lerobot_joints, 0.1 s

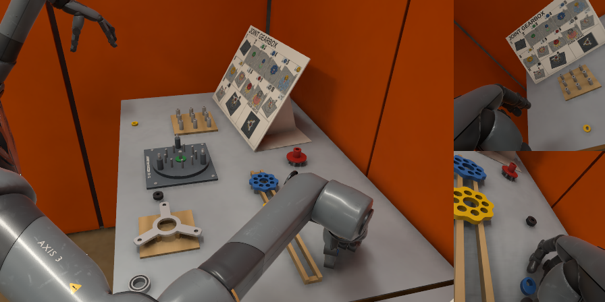R joints 25 63 -23 93 73 -58 -9, 627 -372 0, -1 0 -100, 89 46 -1, 19, tips 18 22 108, 26 71 109, 6 43 74, -13 40 66. L joints -3 60 48 131 76 -107 17, 398 458 258, 0 0 -100, -100 0 0, 96, tips 17 13 122, 29 -106 123, 6 -107 125, -18 -107 121. Torso joints 555. Base. Camera 170 -708 559, 44 73 -52, 86 -51 0
{"right_j1.pos": 24.8, "right_j2.pos": 63.1, "right_j3.pos": -22.6, "right_j4.pos": 92.7, "right_j5.pos": 72.6, "right_j6.pos": -57.6, "right_j7.pos": -9.0, "right_grip.pos": 20, "right_thumb_x.pos": 17.5, "right_thumb_y.pos": 21.6, "right_thumb_z.pos": 107.6, "right_index_x.pos": 26.2, "right_index_y.pos": 71.4, "right_index_z.pos": 109.1, "right_middle_x.pos": 5.6, "right_middle_y.pos": 43.4, "right_middle_z.pos": 74.4, "right_ring_x.pos": -13.1, "right_ring_y.pos": 40.2, "right_ring_z.pos": 66.2, "left_j1.pos": -2.9, "left_j2.pos": 60.3, "left_j3.pos": 47.9, "left_j4.pos": 131.0, "left_j5.pos": 75.7, "left_j6.pos": -107.3, "left_j7.pos": 17.3, "left_grip.pos": 100, "left_thumb_x.pos": 16.9, "left_thumb_y.pos": 12.7, "left_thumb_z.pos": 122.0, "left_index_x.pos": 29.1, "left_index_y.pos": -106.0, "left_index_z.pos": 123.5, "left_middle_x.pos": 5.6, "left_middle_y.pos": -106.9, "left_middle_z.pos": 124.6, "left_ring_x.pos": -18.0, "left_ring_y.pos": -107.0, "left_ring_z.pos": 121.0, "t1.pos": 554.6, "forward.pos": 0.0, "left.pos": 0.0, "turn_left.pos": 0.0}

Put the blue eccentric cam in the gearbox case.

{"right_j1.pos": 24.8, "right_j2.pos": 63.0, "right_j3.pos": -22.7, "right_j4.pos": 92.5, "right_j5.pos": 72.5, "right_j6.pos": -57.6, "right_j7.pos": -9.1, "right_grip.pos": 18, "right_thumb_x.pos": 17.5, "right_thumb_y.pos": 23.6, "right_thumb_z.pos": 107.6, "right_index_x.pos": 26.2, "right_index_y.pos": 68.4, "right_index_z.pos": 109.0, "right_middle_x.pos": 5.6, "right_middle_y.pos": 43.9, "right_middle_z.pos": 74.1, "right_ring_x.pos": -13.4, "right_ring_y.pos": 40.8, "right_ring_z.pos": 65.5, "left_j1.pos": -2.9, "left_j2.pos": 60.3, "left_j3.pos": 47.9, "left_j4.pos": 131.0, "left_j5.pos": 75.7, "left_j6.pos": -107.3, "left_j7.pos": 17.3, "left_grip.pos": 100, "left_thumb_x.pos": 16.9, "left_thumb_y.pos": 12.7, "left_thumb_z.pos": 122.0, "left_index_x.pos": 29.1, "left_index_y.pos": -106.0, "left_index_z.pos": 123.5, "left_middle_x.pos": 5.6, "left_middle_y.pos": -106.9, "left_middle_z.pos": 124.6, "left_ring_x.pos": -18.0, "left_ring_y.pos": -107.0, "left_ring_z.pos": 121.0, "t1.pos": 554.5, "forward.pos": 0.0, "left.pos": 0.0, "turn_left.pos": 0.0}
